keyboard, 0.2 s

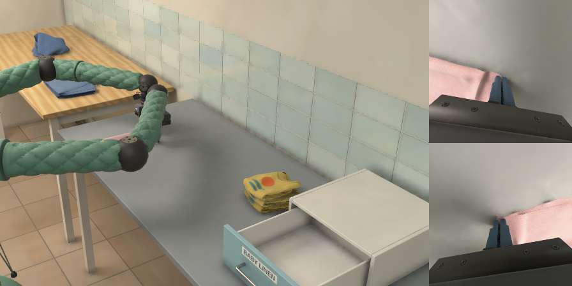R -243 1006 2023, -8 100 1, -84 -6 -53, 2. L -287 1007 2126, -2 100 -7, 85 6 53, 2. Base. Camera 1020, 0 45 89, 100 -1 0

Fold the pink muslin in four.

R> r3 z2 L> r3 s1 x2
